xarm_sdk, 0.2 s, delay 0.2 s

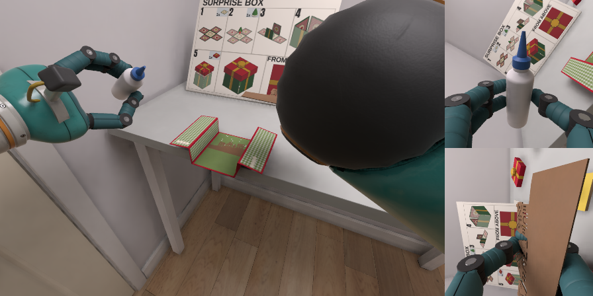R 482 -150 135, 86 -37 -36, -35 8 -93, 0, tips 0 -4 145, 12 4 146, -12 4 146. L 498 156 147, 90 -42 -9, -29 -43 -86, 25, tips 0 22 145, 12 -20 147, -12 -21 146. Base. Head 0 38. Camera 195 0 253, 79 0 -62, 0 -100 0
right.set_servo_cartesian([482.0, -150.3, 135.0, -110.9, -3.8, -112.0])
right.set_gripper_position(0)
right.move_thumb(0.0, -3.9, 144.8)
right.move_index(11.5, 4.1, 146.2)
right.move_middle(-11.5, 3.9, 145.9)
left.set_servo_cartesian([497.8, 155.9, 146.6, -95.9, -30.3, -112.1])
left.set_gripper_position(167)
left.move_thumb(0.0, 21.5, 145.5)
left.move_index(11.5, -19.6, 147.0)
left.move_middle(-11.5, -21.2, 146.5)
base.move(0.0, 0.0, 0.0)
head.move(0.0, 38.0)

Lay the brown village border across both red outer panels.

right.set_servo_cartesian([486.8, -104.3, 126.4, -110.9, -3.7, -111.9])
right.set_gripper_position(1)
right.move_thumb(0.0, -0.8, 143.6)
right.move_index(11.5, 0.3, 144.5)
right.move_middle(-11.5, 2.7, 144.7)
left.set_servo_cartesian([500.2, 166.5, 148.5, -97.7, -47.2, -109.1])
left.set_gripper_position(68)
left.move_thumb(0.0, 16.0, 143.5)
left.move_index(11.5, -13.7, 144.9)
left.move_middle(-11.5, -17.9, 145.4)
base.move(0.0, -0.1, 0.0)
